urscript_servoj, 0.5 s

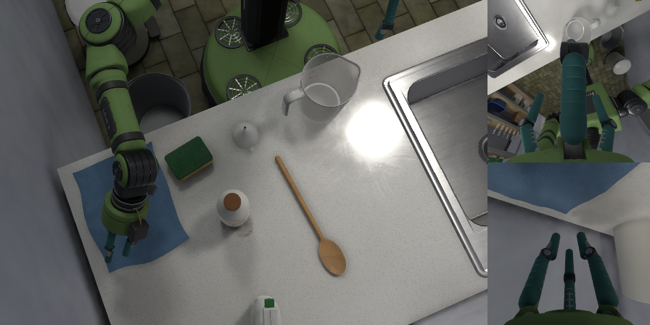R joints 70 70 -64 69 49 -67 24, 565 -649 1002, 42 -52 -75, 43 84 -33, 32. L joints 143 -12 -106 37 143 -115 54, 409 -62 1323, 0 0 -100, 0 -100 0, 102. Torso joints 729. Camera 711 -426 2055, -20 8 -98, 39 92 0
servoj([1.2280, 1.2282, -1.1228, 1.2113, 0.8543, -1.1709, 0.4106]) # right
rq_move(175) # right
servoj([2.4891, -0.2065, -1.8462, 0.6455, 2.5010, -2.0103, 0.9421]) # left
rq_move(0) # left
set_torso([0.729])

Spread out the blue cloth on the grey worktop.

servoj([1.1751, 1.1739, -1.1249, 1.0276, 0.8694, -1.0231, 0.3371]) # right
